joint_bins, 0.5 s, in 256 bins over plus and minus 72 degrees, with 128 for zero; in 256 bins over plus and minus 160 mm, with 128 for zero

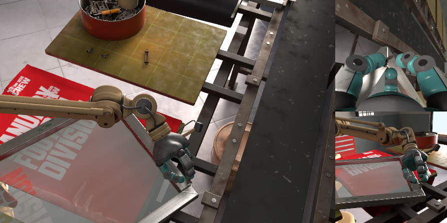R joints 22 78 97 -54 58 129, 819 -470 70, 25 -83 -50, -76 -49 43, 21, tips 0 -22 119, 18 10 118, -17 10 118. Torso joints 113. Camera 542 -850 1001, 27 52 -81, 92 -39 6

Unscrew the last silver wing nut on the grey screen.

128 128 129 128 128 128 46 128 128 128 128 128 128 128 128 128 128
